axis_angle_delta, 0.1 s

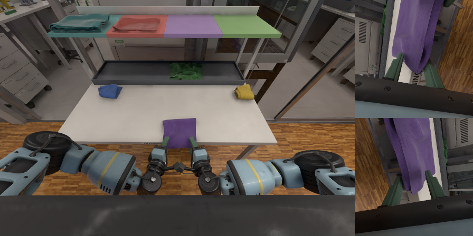R 447 -66 802, 92 20 -33, 34 -1 94, 46. L 449 49 804, 92 -22 -34, -34 0 -94, 40. Base. Head 0 52. Camera 172 0 1344, 62 0 -78, 0 -100 0

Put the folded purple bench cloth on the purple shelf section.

right position: 0.0 -0.2 0.6; rotation: -0.04 -0.04 1.00 0.4; gripper: 4.0
left position: -0.1 0.1 0.4; rotation: 0.68 0.62 0.39 0.1; gripper: 3.7
head: 0.0 -0.1
